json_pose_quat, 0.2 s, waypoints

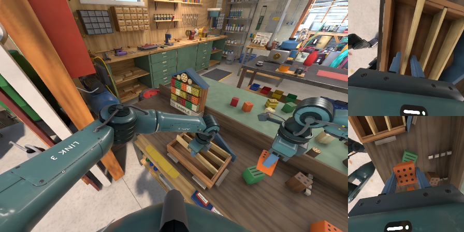R 352 -340 191, 1 0 -100, 70 -71 1, 48. L 460 -103 68, 12 12 -99, 70 -72 0, 26. Base. Head 0 40. Camera 115 0 584, 77 0 -64, 0 -100 0
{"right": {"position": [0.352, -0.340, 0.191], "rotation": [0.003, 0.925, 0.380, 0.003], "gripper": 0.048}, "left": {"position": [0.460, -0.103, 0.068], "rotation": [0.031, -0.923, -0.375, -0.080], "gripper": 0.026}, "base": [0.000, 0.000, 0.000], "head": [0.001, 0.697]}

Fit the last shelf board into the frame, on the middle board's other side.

{"right": {"gripper": 0.038}, "left": {"position": [0.460, -0.103, 0.061], "rotation": [0.030, -0.923, -0.376, -0.078]}}
